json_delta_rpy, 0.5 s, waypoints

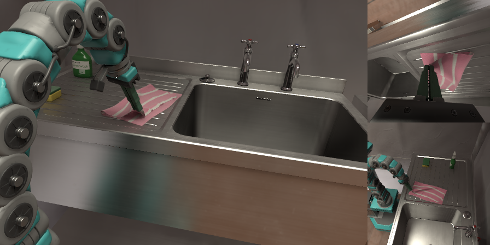R 412 -88 945, 44 -18 -88, 39 92 0, 2. Camera -303 -341 1259, 89 14 -43, 19 -98 7

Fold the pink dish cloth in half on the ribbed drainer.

{"arm": {"position": {"x": 0.0, "y": 0.0, "z": -2.0}, "rotation": {"roll": -0.6, "pitch": -0.5, "yaw": 0.1}, "grip": 0.00}}
